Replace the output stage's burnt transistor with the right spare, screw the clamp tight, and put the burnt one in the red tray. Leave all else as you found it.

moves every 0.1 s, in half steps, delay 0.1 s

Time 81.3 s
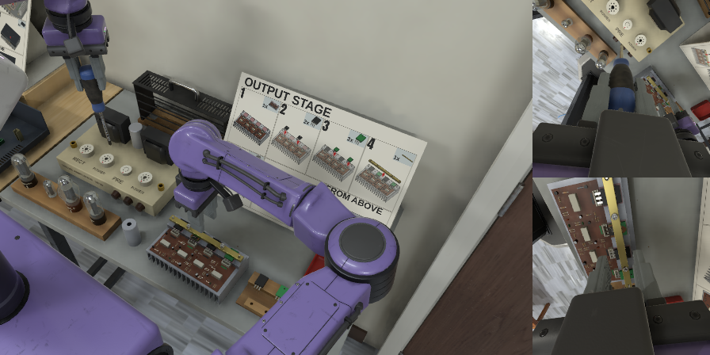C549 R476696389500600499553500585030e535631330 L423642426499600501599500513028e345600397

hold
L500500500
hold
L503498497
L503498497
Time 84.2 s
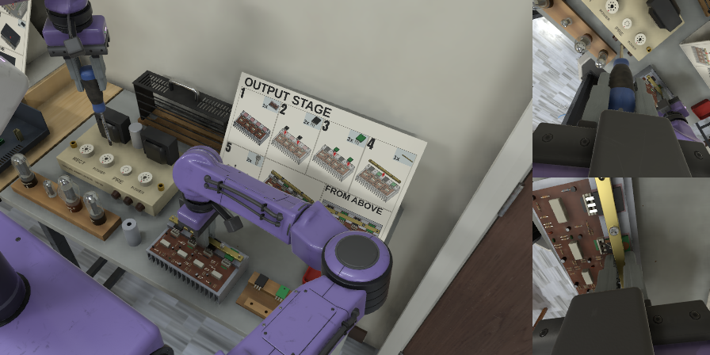C549 R476710388500600500553500585011e535639330 L423642426500600500599500512028e346600397

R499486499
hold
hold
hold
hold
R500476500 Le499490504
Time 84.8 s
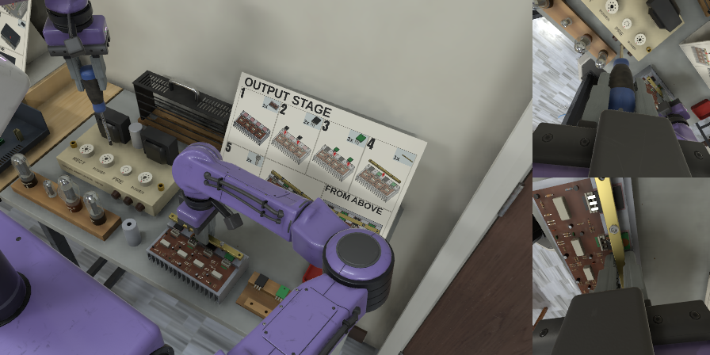C549 R476708388500600500553500585011e535637330 L423642426500600500599500512028e346600397

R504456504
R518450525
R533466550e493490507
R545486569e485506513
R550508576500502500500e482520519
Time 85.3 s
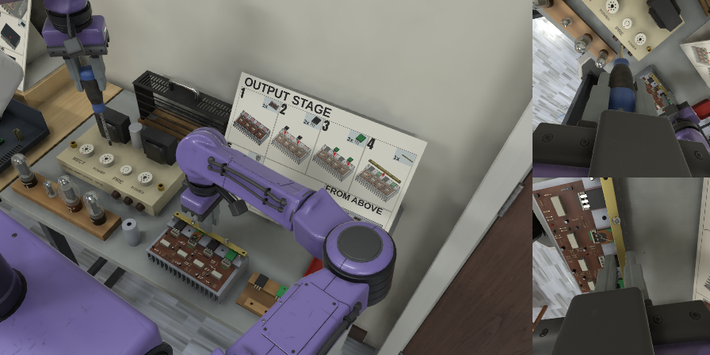C549 R479702393500600499553500585012e535633330 L423642426500600501599500512028e345599398

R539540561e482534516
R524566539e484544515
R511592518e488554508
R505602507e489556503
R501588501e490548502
